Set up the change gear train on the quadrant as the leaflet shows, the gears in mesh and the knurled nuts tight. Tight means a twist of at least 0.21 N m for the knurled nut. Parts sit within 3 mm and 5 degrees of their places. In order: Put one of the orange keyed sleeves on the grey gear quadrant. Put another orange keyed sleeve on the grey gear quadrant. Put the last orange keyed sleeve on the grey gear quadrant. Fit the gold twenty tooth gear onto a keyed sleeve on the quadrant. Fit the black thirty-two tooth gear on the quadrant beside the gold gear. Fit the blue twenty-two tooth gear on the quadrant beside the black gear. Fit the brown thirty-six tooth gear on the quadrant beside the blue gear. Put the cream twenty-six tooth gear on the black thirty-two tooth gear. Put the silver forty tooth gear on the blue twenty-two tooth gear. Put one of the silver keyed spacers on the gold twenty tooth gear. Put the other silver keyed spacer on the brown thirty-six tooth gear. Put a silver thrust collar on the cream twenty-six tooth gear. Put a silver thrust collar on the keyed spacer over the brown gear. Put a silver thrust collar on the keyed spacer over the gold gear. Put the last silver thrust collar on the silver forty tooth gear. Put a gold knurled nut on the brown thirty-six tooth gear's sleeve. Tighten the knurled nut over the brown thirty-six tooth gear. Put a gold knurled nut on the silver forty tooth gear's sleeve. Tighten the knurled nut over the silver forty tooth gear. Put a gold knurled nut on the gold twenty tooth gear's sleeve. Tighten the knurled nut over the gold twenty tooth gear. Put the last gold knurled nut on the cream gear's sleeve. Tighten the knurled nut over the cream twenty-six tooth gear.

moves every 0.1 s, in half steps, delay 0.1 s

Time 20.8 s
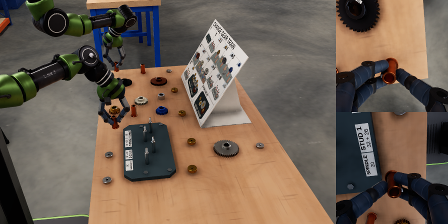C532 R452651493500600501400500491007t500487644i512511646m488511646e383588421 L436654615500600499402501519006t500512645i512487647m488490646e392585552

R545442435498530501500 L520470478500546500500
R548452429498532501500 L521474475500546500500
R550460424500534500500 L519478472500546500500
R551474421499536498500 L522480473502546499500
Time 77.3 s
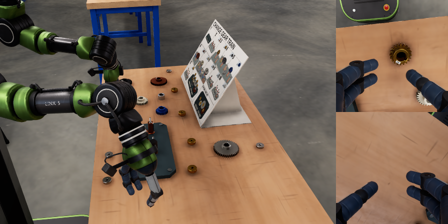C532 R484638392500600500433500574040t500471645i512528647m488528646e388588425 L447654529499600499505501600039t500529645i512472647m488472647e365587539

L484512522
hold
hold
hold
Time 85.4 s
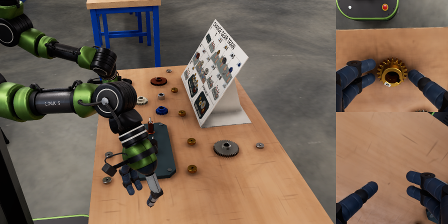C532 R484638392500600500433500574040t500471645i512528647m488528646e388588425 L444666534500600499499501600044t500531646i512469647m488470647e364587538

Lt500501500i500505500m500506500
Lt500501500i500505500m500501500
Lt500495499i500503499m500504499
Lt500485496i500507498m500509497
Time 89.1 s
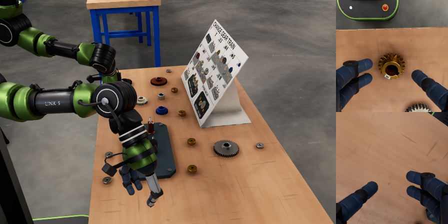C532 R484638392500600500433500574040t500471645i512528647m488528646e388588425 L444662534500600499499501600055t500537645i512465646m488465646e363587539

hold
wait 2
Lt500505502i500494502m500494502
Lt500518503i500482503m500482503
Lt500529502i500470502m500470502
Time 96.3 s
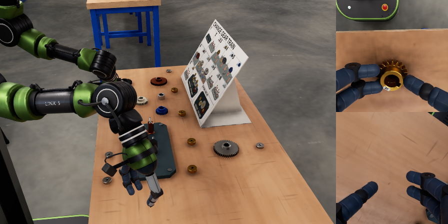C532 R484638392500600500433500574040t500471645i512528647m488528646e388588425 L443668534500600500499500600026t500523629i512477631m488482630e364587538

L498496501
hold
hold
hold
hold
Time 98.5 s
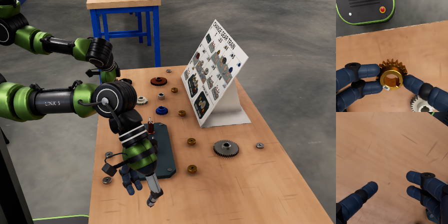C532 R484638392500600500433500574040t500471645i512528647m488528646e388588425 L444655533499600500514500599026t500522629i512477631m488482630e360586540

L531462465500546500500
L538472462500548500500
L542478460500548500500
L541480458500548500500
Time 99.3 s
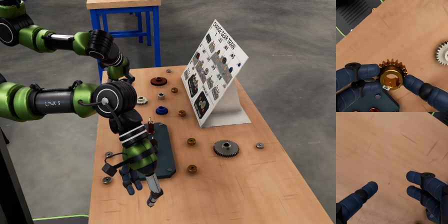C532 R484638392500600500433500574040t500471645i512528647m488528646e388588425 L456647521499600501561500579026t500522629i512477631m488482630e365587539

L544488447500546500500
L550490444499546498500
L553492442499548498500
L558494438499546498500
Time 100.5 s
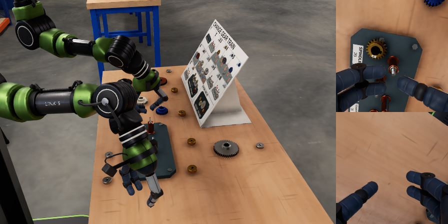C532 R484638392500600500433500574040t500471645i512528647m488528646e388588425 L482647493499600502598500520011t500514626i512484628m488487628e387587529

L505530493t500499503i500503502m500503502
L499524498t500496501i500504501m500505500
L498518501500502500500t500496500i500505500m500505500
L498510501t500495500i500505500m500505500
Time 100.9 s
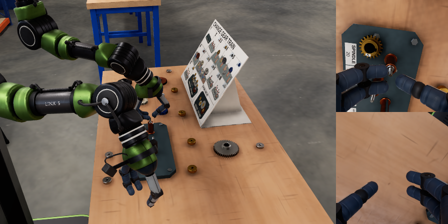C532 R484638392500600500433500574040t500471645i512528647m488528646e388588425 L483651492500600502599500516007t500512629i512487631m488490631e389586528

Lt500495500i500505500m500505500
Lt500495500i500505500m500504500
Li500505500
Lt500498499i500502499m500502499
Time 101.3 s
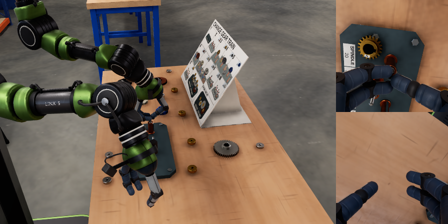C532 R484638392500600500433500574040t500471645i512528647m488528646e388588425 L483652492500600502599500516000t500507629i512493631m488495631e389586528

Lt500497498i500501499m500502499
Lt500498498
Lt500505500i500494500m500495500
Lt500517501i500482501m500486500
Lt500526501i500480501m500475501
Lt500522500i500480500m500478500
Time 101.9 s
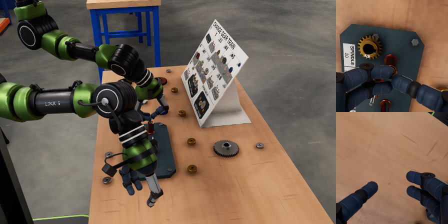C532 R484638392500600500433500574040t500471645i512528647m488528646e388588425 L483652492500600502599500516004t500511629i512489630m488491630e389586528

Li500487500m500484500
hold
Lt500502500
hold
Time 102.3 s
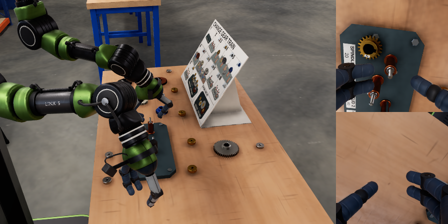C532 R484638392500600500433500574040t500471645i512528647m488528646e388588425 L483652492500600502599500516046t500532629i512469631m488469631e389586528

L496490502
L494482501500498500500
L485474506498492501500
L472472510498486501500
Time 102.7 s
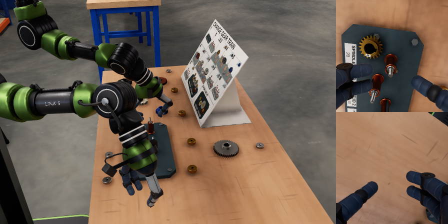C532 R484638392500600500433500574040t500471645i512528647m488528646e388588425 L483651492500600502599500516048t500533629i512468631m488468631e389586528

L459478517497476499500
L450490522497470499500
L450504522497470499500
L456518519500474500500
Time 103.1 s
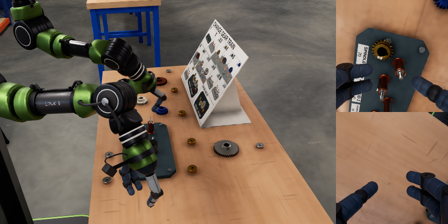C532 R484638392500600500433500574040t500471645i512528647m488528646e388588425 L477648494500600501596500528048t500533629i512468631m488468631e385587530

L470534511500482500500
L483546507
L492550502
L496546502
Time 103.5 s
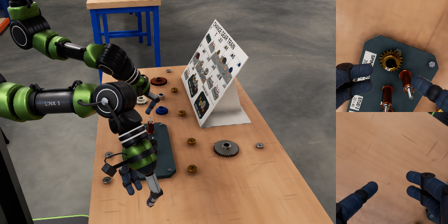C532 R484638392500600500433500574040t500471645i512528647m488528646e388588425 L473653496500600500593500538048t500533629i512468631m488468631e381587532

L496536502
L496528502
L496518502
L498512501
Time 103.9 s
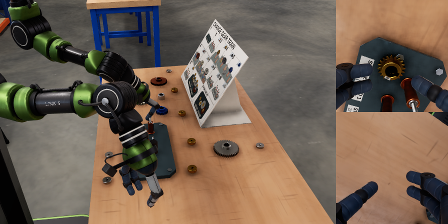C532 R484638392500600500433500574040t500471645i512528647m488528646e388588425 L473659496499600500593500538048t500533629i512468631m488468631e382587531

hold
hold
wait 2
L498506501
L498514501
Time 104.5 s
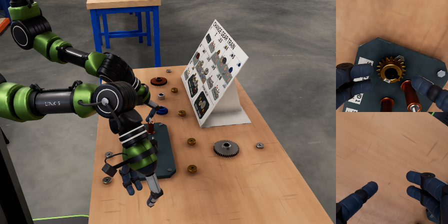C532 R484638392500600500433500574040t500471645i512528647m488528646e388588425 L473661496500600500593500538048t500533629i512468631m488468631e382587531

L501520502
L501522502
L499522503
L499518503
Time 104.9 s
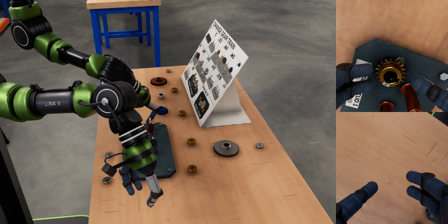C532 R484638392500600500433500574040t500471645i512528647m488528646e388588425 L473663496500600500593500538048t500533629i512468631m488468631e383587531

L497514504
L497510504
hold
hold
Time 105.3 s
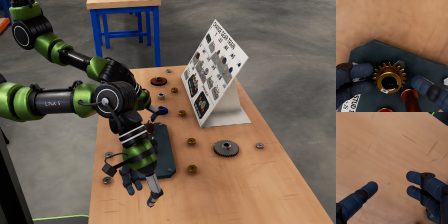C532 R484638392500600500433500574040t500471645i512528647m488528646e388588425 L473666496500600500593500538048t500533629i512468631m488468631e384587530

hold
L498500501
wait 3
L497500499
L496502500
hold
L496502500
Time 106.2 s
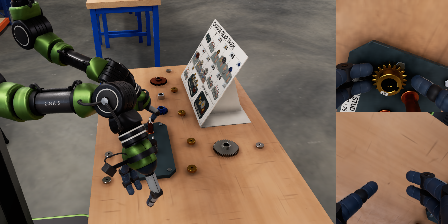C532 R484638392500600500433500574040t500471645i512528647m488528646e388588425 L473667496500600500593500538048t500533629i512468631m488468631e384587530

hold
hold
Lt500495500i500505500m500505500
hold
Li500505500m500505500
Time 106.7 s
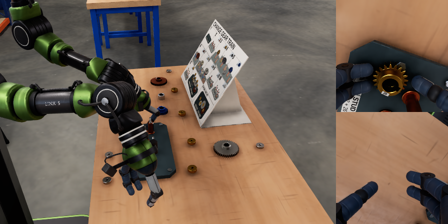C532 R484638392500600500433500574040t500471645i512528647m488528646e388588425 L473667496500600500593500538047t500533629i512469631m488469631e383587530

Lt500495500i500505500m500505500
Li500505500m500502500
Lt500499500i500501500
Lt500497499i500502499m500503499
Lt500494498i500504498m500505498
Lt500493497i500505497
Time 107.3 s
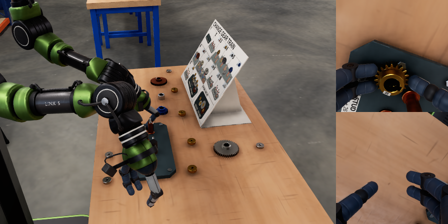C532 R484638392500600500433500574040t500471645i512528647m488528646e388588425 L473667496500600500593500538038t500529629i512474631m488473631e383587530

Lt500492497i500506498m500506498
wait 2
L496498502
L496494502
L496490502t500495499m500504499
L497484499t500496499i500504499m500503499
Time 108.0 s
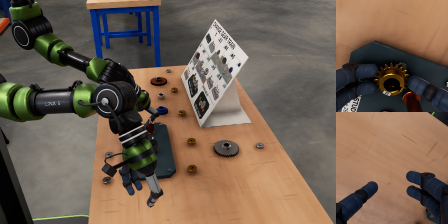C532 R484638392500600500433500574040t500471645i512528647m488528646e388588425 L472667496500600500593500538036t500527628i512474631m488475630e383587530

L499480498
L499480498
L500484500
L498490501t500495498i500505498m500504499
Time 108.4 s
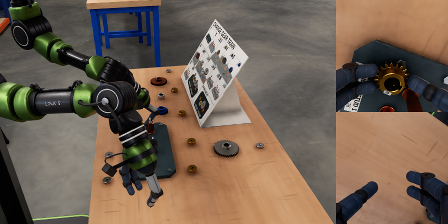C532 R484638392500600500433500574040t500471645i512528647m488528646e388588425 L472664496500600500593500538036t500528629i512474631m488475630e383587531

Lt500494498
Lt500493497i500506497m500505498
Li500506498
hold
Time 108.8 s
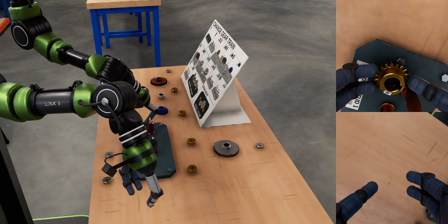C532 R484638392500600500433500574040t500471645i512528647m488528646e388588425 L472663496500600500593500538036t500528629i512475630m488475630e383587531

Lt500494499i500505499m500505499
L498494501i500503500m500504500
L498486501t500497500i500503500m500504500
L499476503t500499501i500502501m500502501
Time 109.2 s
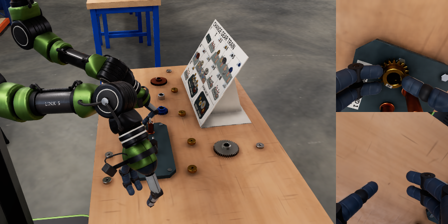C532 R484638392500600500433500574040t500471645i512528647m488528646e388588425 L473663496500600500593500538022t500520626i512481629m488481629e383587531

L501468502t500499500i500502500m500502500
L501464502t500500503i500501502m500501502
L498462501t500498502i500503501m500503501
L496462502t500498502i500503501m500504501
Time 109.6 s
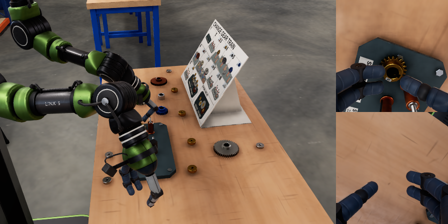C532 R484638392500600500433500574040t500471645i512528647m488528646e388588425 L473659496500600500593500538018t500519627i512483629m488483629e382587531

L494460501t500496501i500505500m500505500
L496460500t500496500i500505500m500505500
L498462501t500495500i500505500m500505500
L505468497500506500500t500495500i500505500m500505500
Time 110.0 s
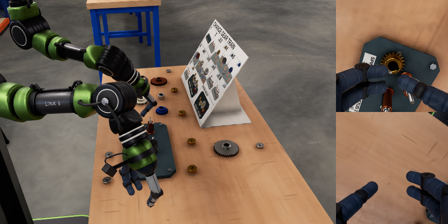C532 R484638392500600500433500574040t500471645i512528647m488528646e388588425 L473653496500600500593500538010t500515629i512488630m488488630e381587532

L513474495500512500500t500495500i500505500m500505500
L520484491501518497500t500495500i500505500m500505500
L526494489501522497500t500495500i500504500
L527500488501524497500t500499500i500501500m500501500
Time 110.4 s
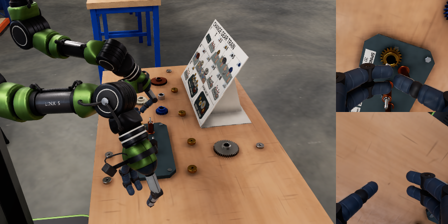C532 R484638392500600500433500574040t500471645i512528647m488528646e388588425 L474649496500600500594500533000t500509629i512493630m488494630e382587532

L527502490501524497500t500497498i500502499m500502499
L526502489500524496500t500495497i500504498m500505498
L524502490500524496500t500494496i500505497m500505497
L522508491500522496500
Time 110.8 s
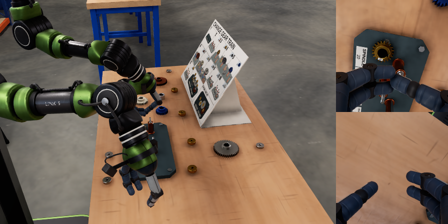C532 R484638392500600500433500574040t500471645i512528647m488528646e388588425 L479649494501600501598498521000t500506628i512496630m488496630e384587530

L519516492501518497500i500504498m500504498
L513522495t500496498
L505524497
L501522497
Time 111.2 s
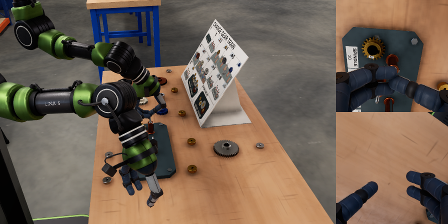C532 R484638392500600500433500574040t500471645i512528647m488528646e388588425 L482651492503600501599497510000t500505627i512497629m488497629e386587529

L497520499
L495520498
hold
L493518499
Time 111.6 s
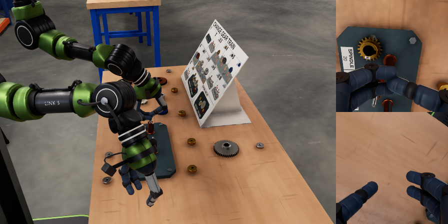C532 R483638392500600500433500574040t500471645i512528647m488528646e388588425 L483652492504600501599496509000t500502624i512497629m488497629e387587529

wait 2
L493510499t500499502i500503499m500503499
L493500499t500505503i500497500m500497500
L491484500t500516505i500485502m500485502
L489472501499496503500t500520505i500483501m500478502
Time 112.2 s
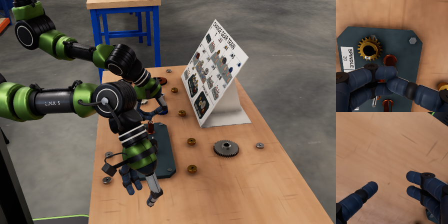C532 R484638392500600500433500574040t500471645i512528647m488528646e388588425 L483652492503600501600496509000t500504624i512496629m488496629e387587529

L480470506499486503500t500522504i500480501m500480501
L470478511499476503500
L462488518499470503500
L458494520499466503500t500502500
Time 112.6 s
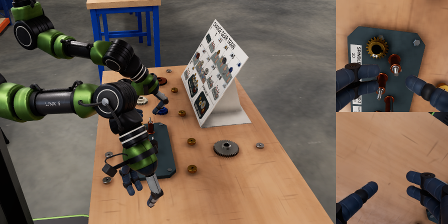C532 R484638392500600500433500574040t500471645i512528647m488528646e388588425 L480649493502600501599498517034t500526629i512476630m488475630e385587530

L458502520499466503500
L462512518500468504500
L472526515499478503500
L485538510499486503500
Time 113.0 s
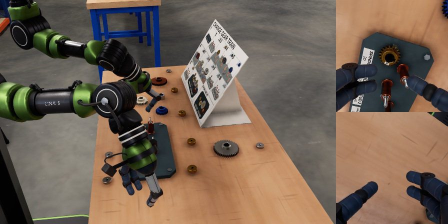C532 R484638392500600500433500574040t500471645i512528647m488528646e388588425 L474649496500600500594500534036t500527629i512474630m488474630e382587531

L491546505
L496548502
L496546502
L497542504
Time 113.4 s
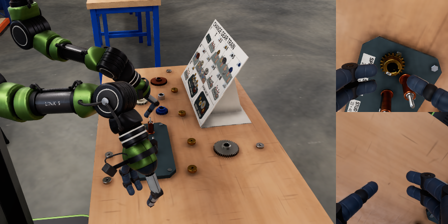C532 R484638392500600500433500574040t500471645i512528647m488528646e388588425 L473656496499600500592501538036t500527629i512474630m488474630e382587531

L499532503
L499524503
L498516501
L498512501
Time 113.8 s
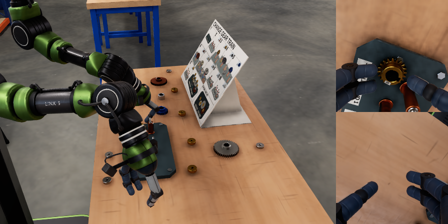C532 R484638392500600500433500574040t500471645i512528647m488528646e388588425 L473662497499600500592501538036t500527629i512474630m488474630e383587531

hold
hold
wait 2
L500504500
L500508500
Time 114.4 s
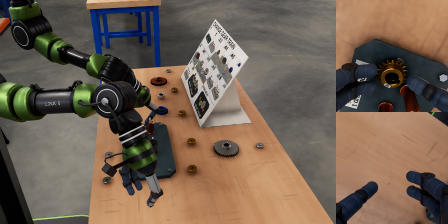C532 R484638392500600500433500574040t500471645i512528647m488528646e388588425 L473663497499600500592501538036t500527629i512474630m488474630e383587531

hold
hold
L498502501
hold
